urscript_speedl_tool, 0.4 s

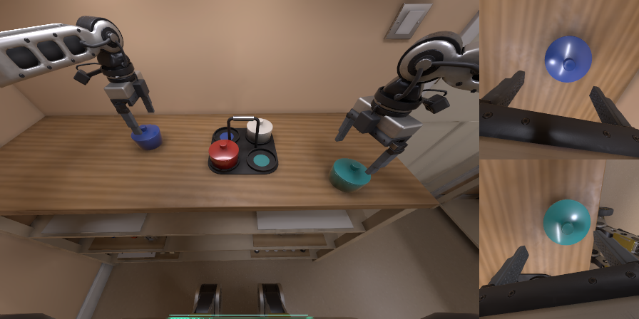R 292 288 285, 0 100 1, 22 1 -97, 106. L -298 285 427, -1 100 0, -5 0 100, 106. Base. Head 0 48. Camera 1276, 0 74 67, 100 0 0

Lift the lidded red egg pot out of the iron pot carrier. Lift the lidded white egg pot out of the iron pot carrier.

speedl(in_tool([-0.121, -0.171, 0.001, -0.01, 0.01, -0.99]), a=5) # right
rq_move(8) # right
speedl(in_tool([-0.190, -0.084, 0.002, 0.00, 0.00, 1.26]), a=5) # left
rq_move(8) # left
set_base([0.000, 0.000, 0.000])
set_head([0.00, 0.00])
